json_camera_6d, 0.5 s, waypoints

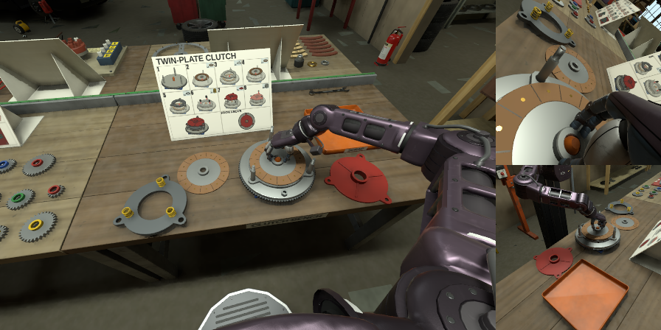R 99 -21 652, 0 62 78, -97 -20 16, 32, tips 12 18 104, 20 63 105, 5 62 105, -8 35 47, -18 35 43. Base. Head -13 52. Camera 1432, 0 -61 -79
{"arm": {"position": [0.099, -0.021, 0.652], "rotation": [-0.257, 0.758, -0.600, -0.966, -0.203, 0.157], "gripper": 0.032, "thumb": [0.012, 0.018, 0.104], "index": [0.020, 0.063, 0.105], "middle": [0.005, 0.062, 0.105], "ring": [-0.008, 0.035, 0.047], "little": [-0.018, 0.035, 0.043]}, "base": [0.000, 0.000, 0.000], "head": [-0.231, 0.907]}

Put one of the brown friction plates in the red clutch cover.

{"arm": {"position": [0.099, -0.038, 0.631], "rotation": [-0.257, 0.758, -0.600, -0.966, -0.204, 0.157], "gripper": 0.017, "thumb": [0.015, 0.043, 0.097], "index": [0.018, 0.051, 0.103], "middle": [0.005, 0.052, 0.102], "ring": [-0.009, 0.036, 0.047], "little": [-0.018, 0.035, 0.043]}, "base": [0.000, 0.000, 0.000], "head": [-0.231, 0.907]}
